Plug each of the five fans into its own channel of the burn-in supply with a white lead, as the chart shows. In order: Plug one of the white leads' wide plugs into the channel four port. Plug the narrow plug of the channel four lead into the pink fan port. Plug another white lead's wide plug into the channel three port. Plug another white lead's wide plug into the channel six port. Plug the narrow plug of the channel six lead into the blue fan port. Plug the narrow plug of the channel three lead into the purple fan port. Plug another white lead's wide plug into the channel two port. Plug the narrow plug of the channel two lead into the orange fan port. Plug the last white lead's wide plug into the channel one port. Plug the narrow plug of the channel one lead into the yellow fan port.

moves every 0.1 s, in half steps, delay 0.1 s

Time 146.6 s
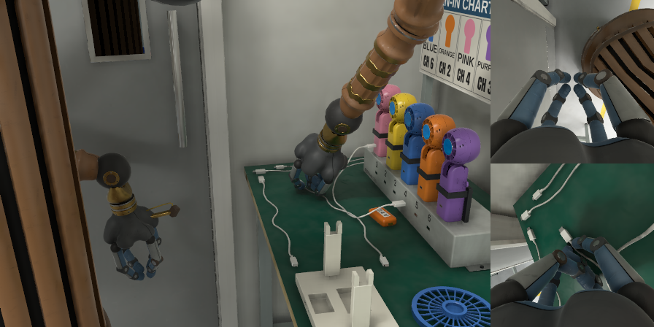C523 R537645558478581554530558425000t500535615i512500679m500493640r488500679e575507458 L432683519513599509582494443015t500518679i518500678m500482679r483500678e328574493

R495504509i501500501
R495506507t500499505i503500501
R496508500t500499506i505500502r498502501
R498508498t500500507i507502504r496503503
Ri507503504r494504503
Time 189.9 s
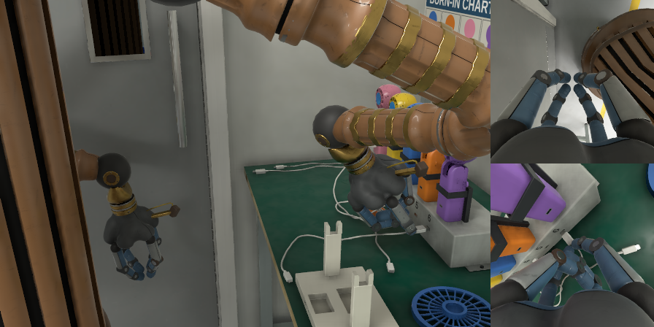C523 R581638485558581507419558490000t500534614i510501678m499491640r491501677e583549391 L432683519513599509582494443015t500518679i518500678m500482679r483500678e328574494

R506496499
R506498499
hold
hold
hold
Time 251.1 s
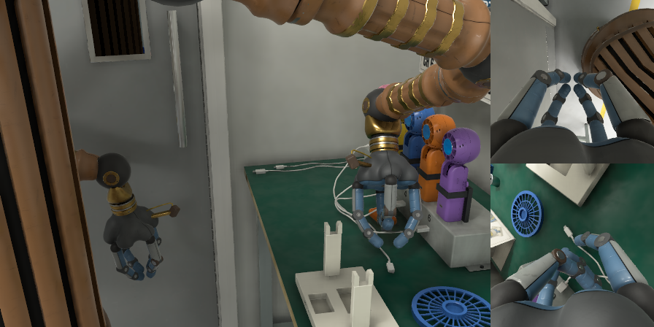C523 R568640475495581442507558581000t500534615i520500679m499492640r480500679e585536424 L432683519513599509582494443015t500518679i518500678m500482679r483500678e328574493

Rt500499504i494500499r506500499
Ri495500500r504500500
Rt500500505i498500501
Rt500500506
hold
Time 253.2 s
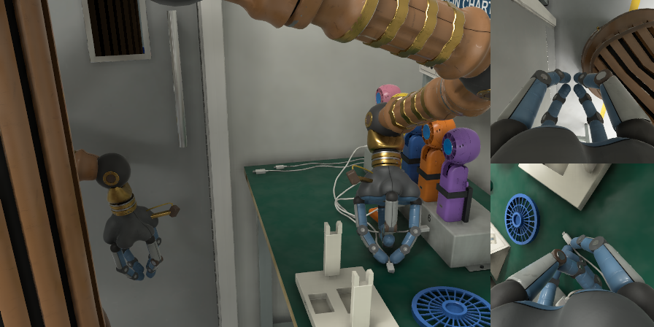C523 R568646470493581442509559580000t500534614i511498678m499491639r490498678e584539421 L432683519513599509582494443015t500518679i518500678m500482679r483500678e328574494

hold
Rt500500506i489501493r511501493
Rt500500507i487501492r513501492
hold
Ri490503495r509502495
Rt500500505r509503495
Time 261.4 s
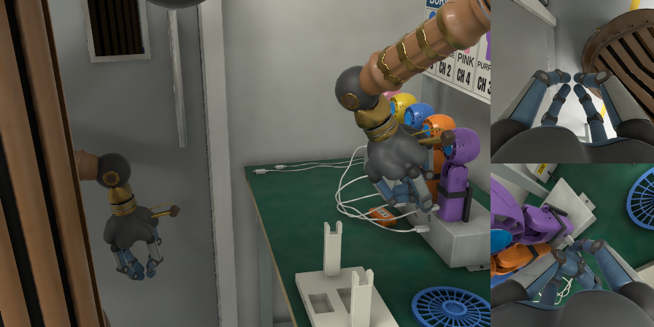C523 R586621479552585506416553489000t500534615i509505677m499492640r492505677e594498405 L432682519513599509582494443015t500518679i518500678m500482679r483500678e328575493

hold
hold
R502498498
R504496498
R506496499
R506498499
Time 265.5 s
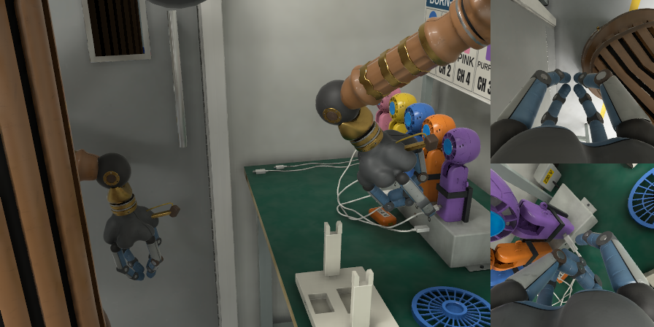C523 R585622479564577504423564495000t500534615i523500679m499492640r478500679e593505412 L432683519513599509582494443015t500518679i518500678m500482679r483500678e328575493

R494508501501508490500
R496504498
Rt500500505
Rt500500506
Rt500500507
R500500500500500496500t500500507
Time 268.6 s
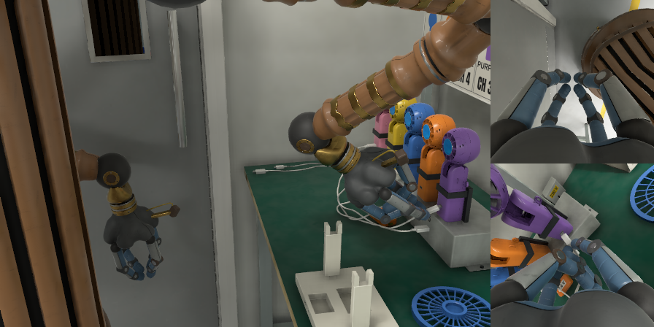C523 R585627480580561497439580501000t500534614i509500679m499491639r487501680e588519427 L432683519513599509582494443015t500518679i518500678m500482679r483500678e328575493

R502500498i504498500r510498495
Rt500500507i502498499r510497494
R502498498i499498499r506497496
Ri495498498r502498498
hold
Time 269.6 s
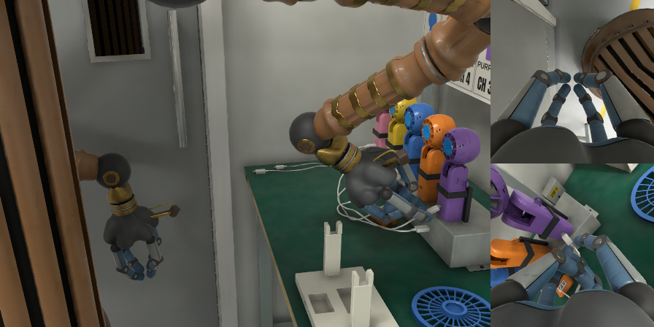C523 R586627480580561497439580501000t500534615i518500680m499492641r488500678e588519427 L432683519513599509582494443015t500518679i518500678m500482679r483500678e328575494

Rt500500507r494499502
Ri498500499r497500501
hold
Rt500499504r501501500
hold
hold
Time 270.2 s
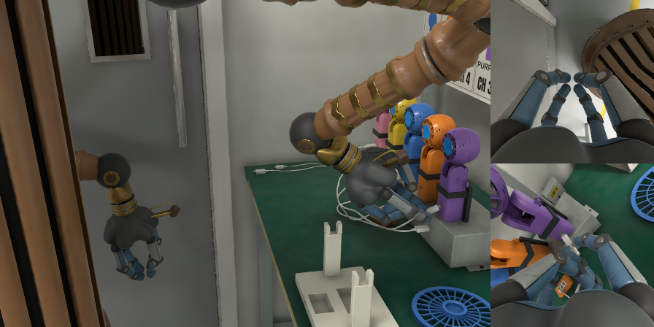C523 R586627480580561497439580501000t500535615i518500679m499494642r483500679e588519427 L432683519513599509582494443015t500518679i518500678m500482679r483500678e328575493

Rt500499505
hold
R498498498t500499506
Rt500499507
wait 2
R500502498t500499504
R502504498
hold
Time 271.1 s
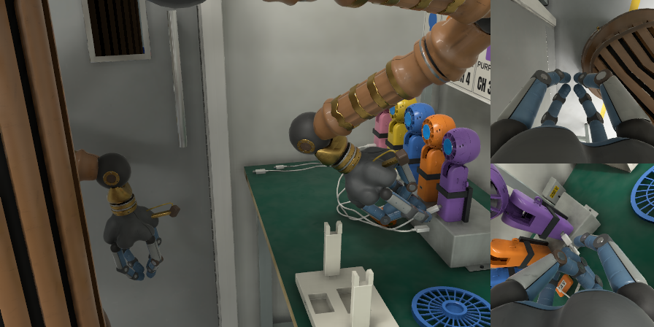C523 R585627480580561497439580501000t500535616i518500679m499494643r483500679e588519427 L432683519513599509582494443015t500518679i518500678m500482679r483500678e328575493

R500500498
Rt500499505
Rt500499506
Ri494500499r506500499
hold
Ri494500499r506500499
Rt500499504i494500499r504500500
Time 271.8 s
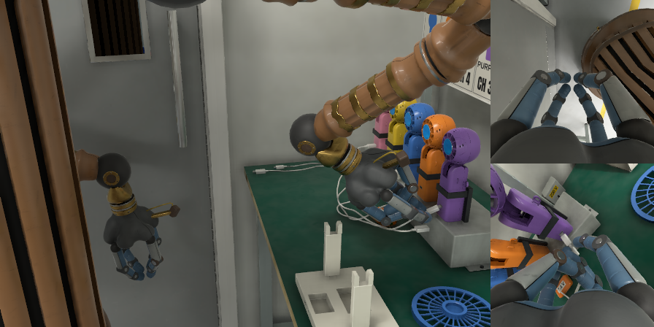C523 R586627480580561497439580501000t500535616i514500678m499494643r486500679e588519427 L432683519513599509582494443015t500518679i518500678m500482679r483500678e328575493

Ri496500500
Ri494500499
Ri494499499r503499499
Rt500499505i494499499r505499498
Rt500500506i495498498r508498497
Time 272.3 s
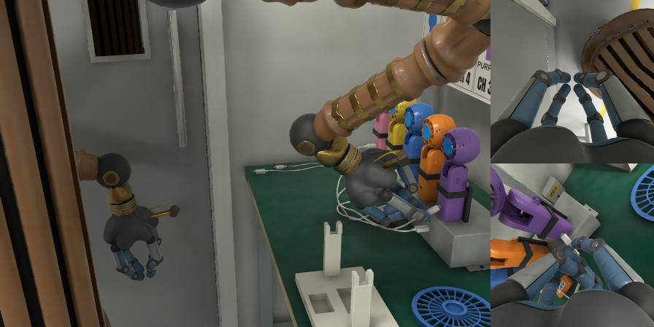C523 R586627480579561497439580501000t500535615i510501679m499494642r488501680e588519427 L432683519513599509582494443015t500518679i518500678m500482679r483500678e328575493

Rr510498496
Ri498497497r511498494
Rt500499506i500497499r511498494
Rt500499504i501497499r508497495
hold
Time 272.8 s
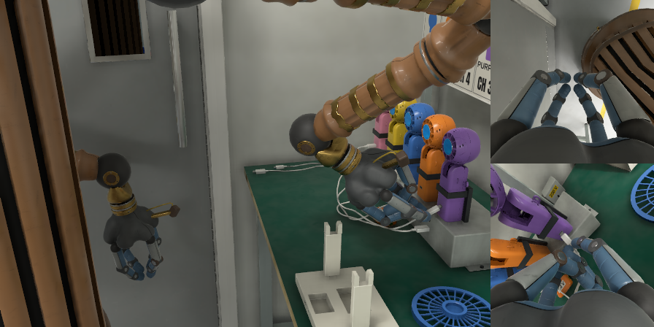C523 R585628480579561497439580501000t500535616i511500680m499495643r491500679e588520427 L432683519513599509582494443015t500518679i518500678m500482679r483500678e328575493

hold
R502494498500498504500
R500490496501494510500
R499486492499490514500
R501486490500488516500e515452466
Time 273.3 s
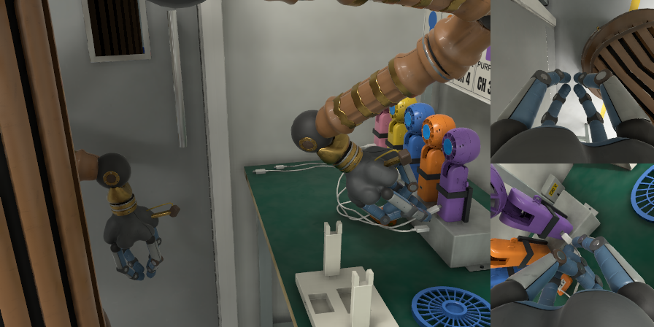C523 R585627480577563499437577500000t500535615i514499680m499494642r493499678e589517424 L432683519513599509582494443015t500518679i518500678m500482679r483500678e328575493

R501486492500486518500e514452460
R503484494500488518500e514472442
R503486494500490516500e513488434
R503488494499492512500e509492449
R504494496501494506500e505494469
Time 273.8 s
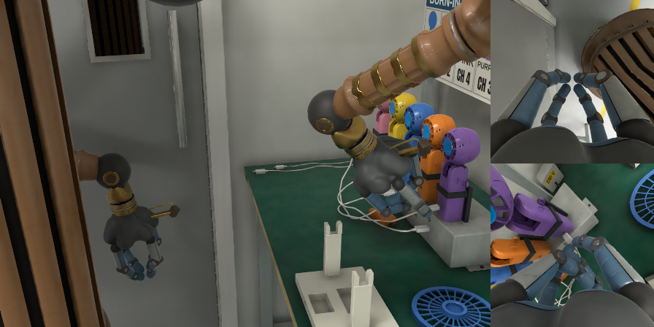C523 R585624479566575506426566492000t500535616i514499680m499494643r493499678e593509412 L432683519513599509582494443015t500518679i518500678m500482679r483500678e328574494

hold
R502498498
R502498498500500500500
hold
R504500500
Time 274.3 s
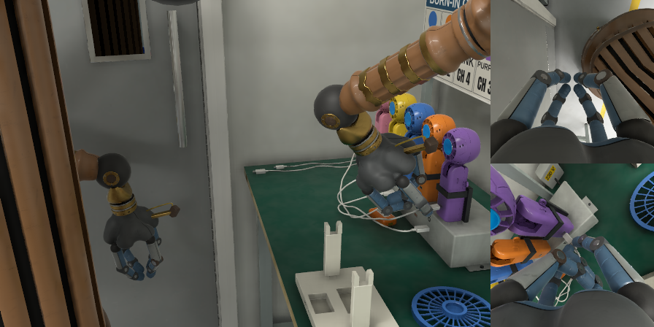C523 R585623479564577508424564490000t500535615i514499680m499494642r493499678e593508408 L432683519513599509582494443015t500518679i518500678m500482679r483500678e328574494

R506500499
R506500499
R508500499
R510498499
R510498499
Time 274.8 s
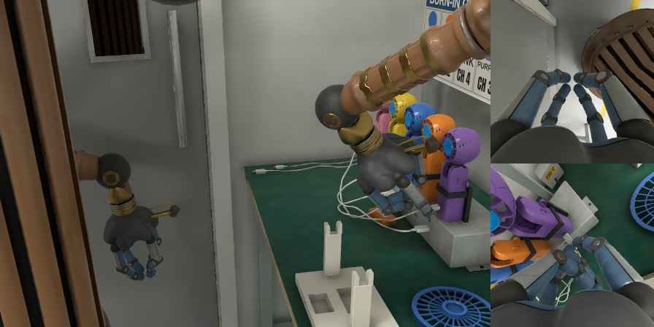C523 R585623479563577508424564490000t500535616i514501680m499494643r494500677e593508408 L432683519513599509582494443015t500518679i518500678m500482679r483500678e328574494

Rt500499505i494498498r495499502
R508500499t500499506i493497498r492498504
Ri494495499r490497505
Ri493492498r491494504
Ri494491497r498493500
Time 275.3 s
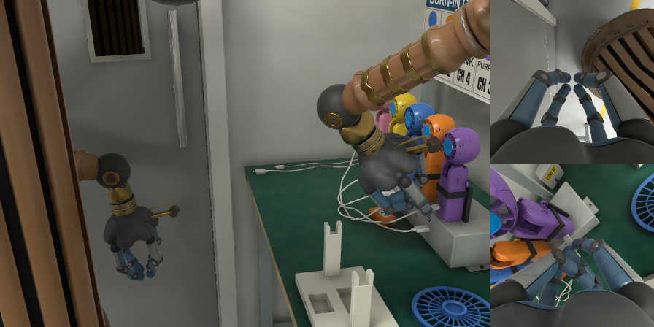C523 R586623479563577508424564490000t500535616i510502679m499494642r486502681e593508408 L432683519513599509582494443015t500518679i518500678m500482679r483500678e328574494

Rt500499504r506492496
hold
Ri505509502r506497497
Ri506510501r505497497
Rt500499505i506510501r505497497
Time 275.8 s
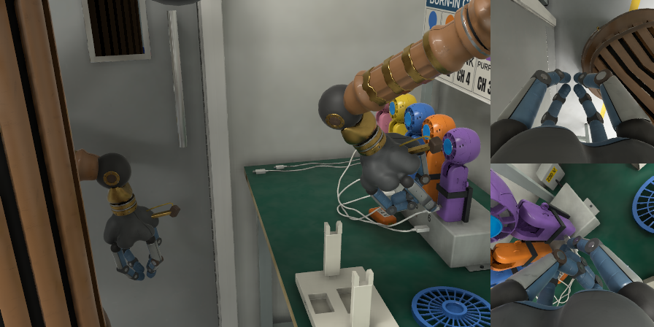C523 R587623479564577508424564490000t500535616i506495678m499494643r487493679e594507407 L432683519513599509582494443015t500518679i518500678m500482679r483500678e328574494

Rt500499506i503502501
Ri500498501r503498498
Ri499496500
Ri506497501r494500501
Rt500499504r494501501
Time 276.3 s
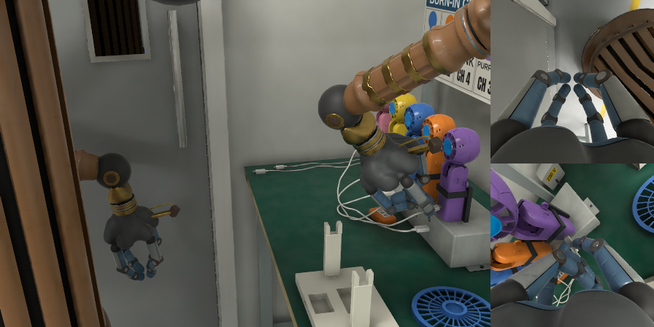C523 R587623479564577508424564490000t500535616i511501679m499494643r490490677e593508407 L432683519513599509582494443015t500518679i518500678m500482679r483500678e328574493

Rr494502501
Ri506500501r494505501
Ri506500500r494507500
Rt500499505i506500500r494507500
Rt500500506r495505501
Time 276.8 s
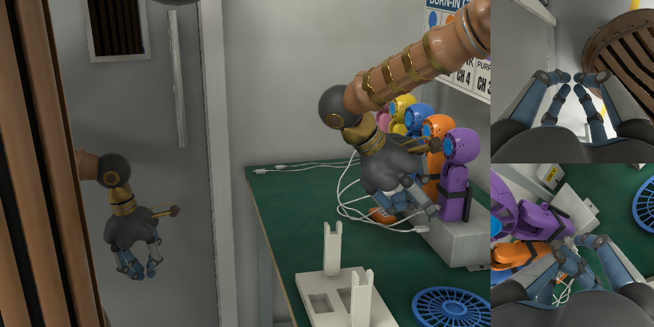C523 R587623479564577508424564490000t500535616i519500680m499494643r482495678e593508407 L432683519513599509582494443015t500518679i518500678m500482679r483500678e328574493

Ri501500499
hold
Rt500499506
Rt500499504
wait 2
R494502499500504496500
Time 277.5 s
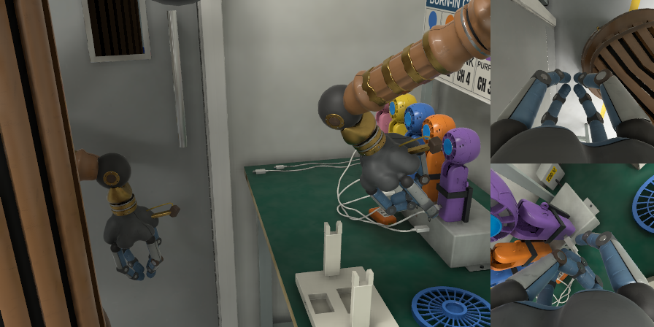C523 R587623479564577508424564490000t500535616i522500679m499495643r478499679e593508407 L432683519513599509582494443015t500518679i518500678m500482679r483500678e328574493

R490504499501508490500t500499505
R488506501501510488500t500499506
R490506501501510488500
R492506501501508488500
R496508502501508488500
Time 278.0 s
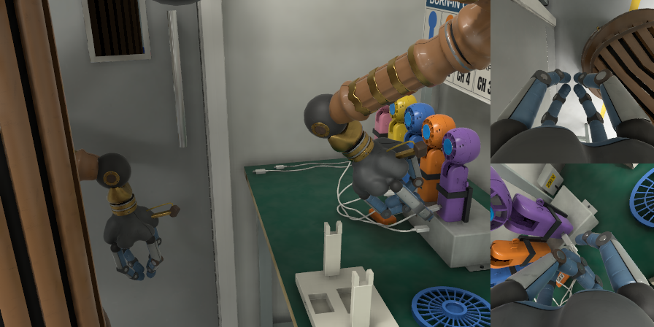C523 R585624479570572504429570496000t500535616i522500679m499494643r478499679e592514413 L432683519513599509582494443015t500518679i518500678m500482679r483500678e328574493

R498510502501508486500t500499504
R498508502501508486500
R498508502501508488500
R500508502499506488500
Rt500499505
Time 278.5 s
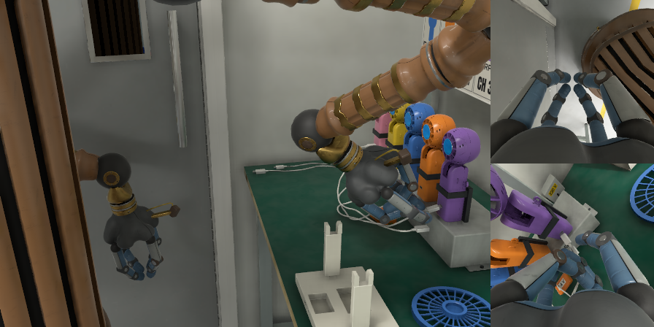C523 R585627480578562498438578501000t500535616i522500679m499494643r478499679e589521421 L432683519513599509582494443015t500518679i518500678m500482679r483500678e328574493

R498500498500502498500t500499506
hold
hold
R502498500
R504496500t500499504
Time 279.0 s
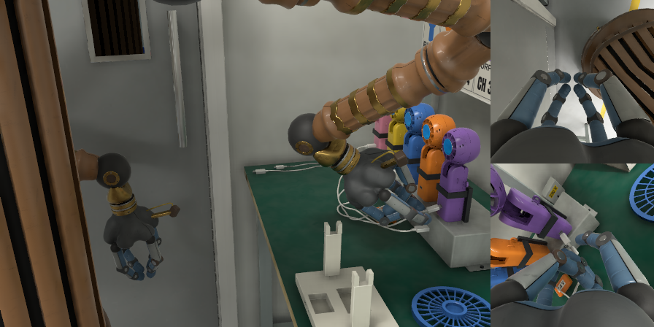C523 R585627480580560497440580502000t500535616i522500679m499495643r478499679e588523423 L432683519513599509582494443015t500518679i518500678m500482679r483500678e328574493

Rt500499503
hold
Rt500499504
Rt500500505
Rt500500506i494500500r506501500
hold
Ri494500500r506500500
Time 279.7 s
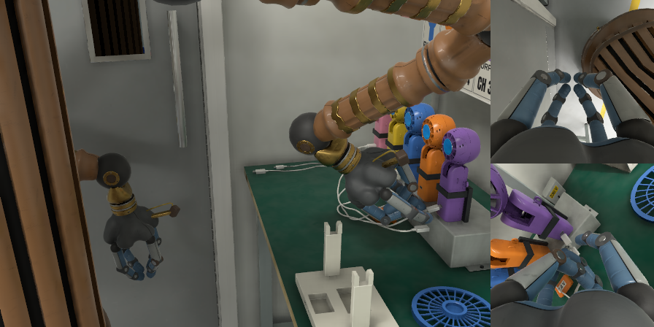C523 R586627480580560497440580502000t500535616i520500679m499494643r480500679e588523423 L432683519513599509582494443015t500518679i518500678m500482679r483500678e328574493

Ri494500500r506500500
Rt500499504i494500499r506500499
Ri494500499r506500499
hold
Rr503500500
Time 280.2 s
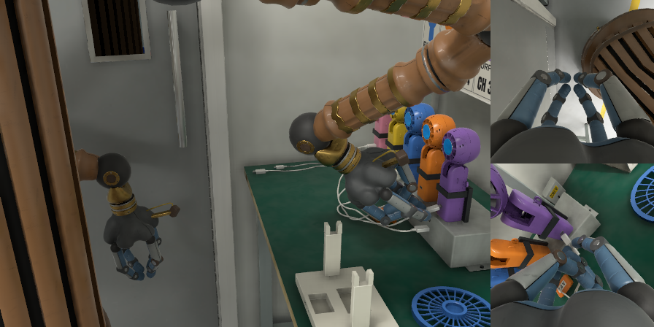C523 R586627480580560497440580502000t500535616i512500679m499495643r488500679e588523423 L432683519513599509582494443015t500518679i518500678m500482679r483500678e328574493

Rt500499505i497500500r502500500
Rt500499506i495500499
Ri494500499r502500499
Ri493500498r504499499
Ri493500497r506499498
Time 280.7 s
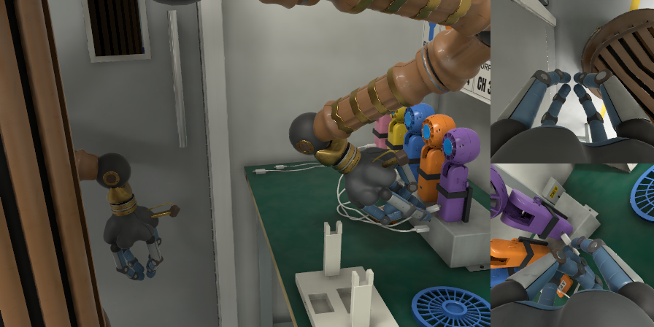C523 R585627480580560497440580502000t500535616i510500680m499494643r488500680e588523423 L432683519513599509582494443015t500518679i518500678m500482679r483500678e328574493

Rt500499504i495499497r508498497
R500496498500496504500t500499503i500499499r510498495
R500492496501494510500i503499500
R499490494499494514500t500499504i504499500r507497495
R499488492499492514500t500499505r503497497
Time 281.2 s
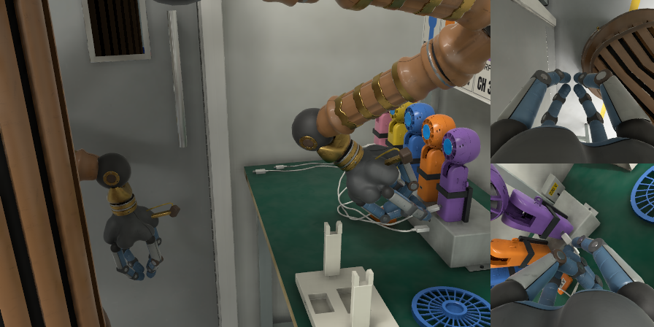C523 R585626480577564499436577500000t500535616i513500681m499494643r492500679e589521421 L432683519513599509582494443015t500518679i518500678m500482679r483500678e328574494

R501488492500490516500
R501488492500490518500t500500506i492501497r495502502
R503488492500490518500i491501497r492503504
R503488494500490518500r492503505
R501490494500492516500t500499504i490499496
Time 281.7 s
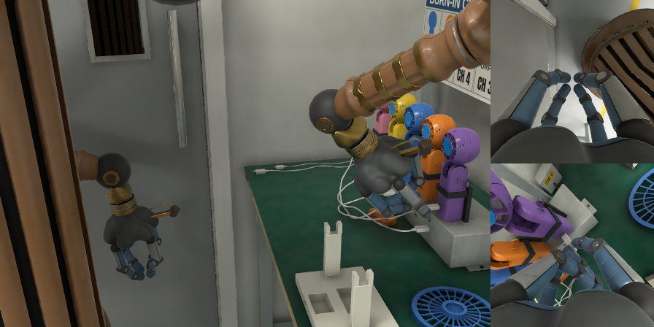C523 R585624479566575505425566493000t500535616i511501680m499495643r488502679e593512411 L432683519513599509582494443015t500518679i518500678m500482679r483500678e328574494

R501492494499494512500i492498496r500499501
R502494498501496506500i495497497r505498498
Ri500496498r509497495
Rt500499505i506496501r510496495
Ri506496501
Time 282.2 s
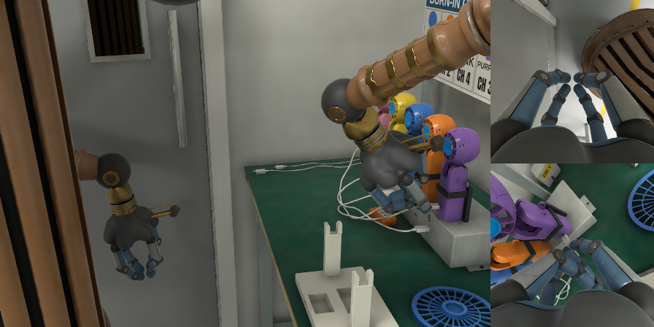C523 R585623478560580507421560490000t500535616i507500677m499494643r485501681e594507405 L432683519513599509582494443015t500518679i518500678m500482679r483500678e328574494

Rt500499506i509497503
Ri507498504
Ri501500502
hold
hold
